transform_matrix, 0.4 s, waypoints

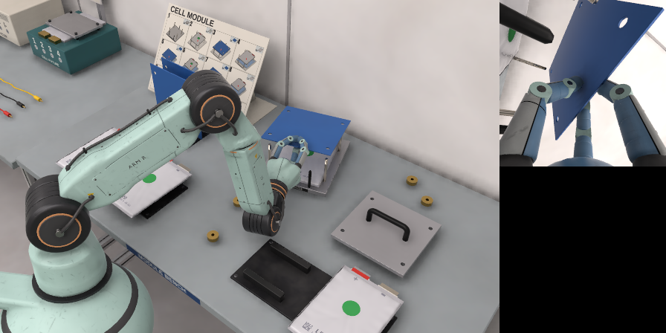R 400 -443 131, 95 -25 21, -20 5 98, 0, tips 0 -9 146, 5 5 146, -5 5 146. Base. Camera -670 -507 991, 74 13 -66, 16 -99 -2
matrix: 0.251 -0.203 0.946 0.400 0.968 0.053 -0.245 -0.443 0.000 0.978 0.210 0.131; gripper: 0.000; thumb: 0.000 -0.009 0.146; index: 0.005 0.005 0.146; middle: -0.005 0.005 0.146
base: 0.000 0.000 0.000

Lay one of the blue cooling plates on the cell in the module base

matrix: 0.242 -0.211 0.947 0.399 0.970 0.045 -0.238 -0.443 0.008 0.976 0.216 0.117; gripper: 0.027; thumb: 0.000 0.015 0.131; index: -0.023 -0.013 0.122; middle: 0.021 -0.013 0.122
base: -0.001 0.000 0.000
